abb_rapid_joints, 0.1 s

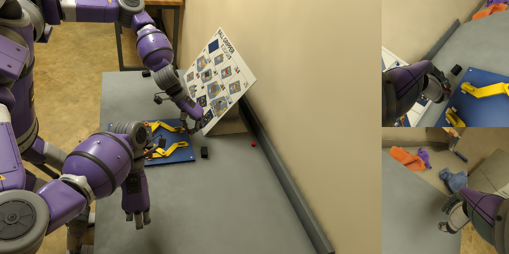R joints 72 72 -74 130 47 -113 144, 341 -361 929, 0 0 -100, 2 -100 0, 28, tips 15 25 124, 24 68 125, 6 69 125, -10 40 66. L joints 107 18 -115 90 48 -42 68, 542 -38 896, 1 0 -100, -87 49 -1, 7, tips 14 -34 124, 24 -57 126, 6 -57 125, -10 -43 56. Torso joints 476. Base. Camera 343 -684 1575, 21 68 -70, 97 -20 10
T_ROB_R: MoveAbsJ [72.2,72.2,-73.7,129.8,47.5,-112.8,143.7], vmax, fine, tool0;
T_ROB_R: g_MoveTo 28.3;
T_ROB_R: Set_thumb [14.9,25.1,124.2];
T_ROB_R: Set_index [23.6,68.2,124.9];
T_ROB_R: Set_middle [6.4,68.7,125.1];
T_ROB_R: Set_ring [-9.8,40.4,66.0];
T_ROB_L: MoveAbsJ [107.2,18.4,-114.6,89.9,47.9,-42.4,67.6], vmax, fine, tool0;
T_ROB_L: g_MoveTo 7.4;
T_ROB_L: Set_thumb [14.3,-34.4,124.2];
T_ROB_L: Set_index [23.6,-56.8,125.6];
T_ROB_L: Set_middle [6.0,-56.8,125.0];
T_ROB_L: Set_ring [-9.9,-42.9,55.6];
Set_torso [475.5];
Set_base [0.0,0.0,0.0];

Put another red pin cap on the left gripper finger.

T_ROB_R: MoveAbsJ [72.3,72.1,-73.7,129.9,47.5,-112.9,143.8], vmax, fine, tool0;
T_ROB_R: Set_thumb [14.5,25.3,124.5];
T_ROB_R: Set_index [24.0,67.4,124.9];
T_ROB_R: Set_middle [6.3,68.7,125.1];
T_ROB_R: Set_ring [-9.8,40.3,65.5];
T_ROB_L: MoveAbsJ [107.2,26.0,-114.0,104.4,40.9,-48.5,73.7], vmax, fine, tool0;
T_ROB_L: g_MoveTo 0.0;
T_ROB_L: Set_thumb [15.7,-49.3,119.3];
T_ROB_L: Set_index [21.8,-48.3,122.7];
T_ROB_L: Set_middle [5.9,-51.3,123.0];
T_ROB_L: Set_ring [-9.9,-43.4,55.7];
